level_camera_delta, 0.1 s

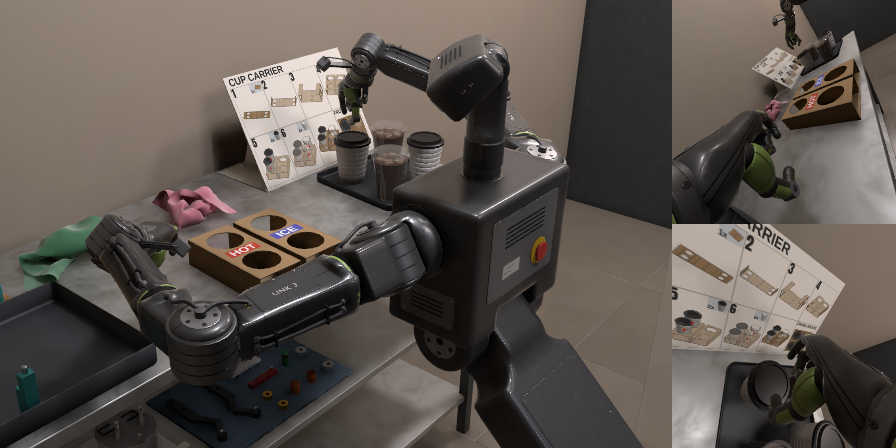R 31 670 1964, 0 100 0, -26 0 96, 39, tips 17 11 112, 16 86 112, 6 45 82, -10 40 69, -21 38 61. L -304 730 1312, 6 93 37, -16 37 -91, 30, tips 16 -16 107, 16 -78 108, 6 -43 74, -10 -40 66, -21 -39 60. Base. Camera 842, 0 44 90, 100 0 0

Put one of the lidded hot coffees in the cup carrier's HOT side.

R500500500500500500557t499457499i505540497m498577530r494565545l494541545 L500500500t500500499i500500500m500500500r500500500l500500499 B500500500
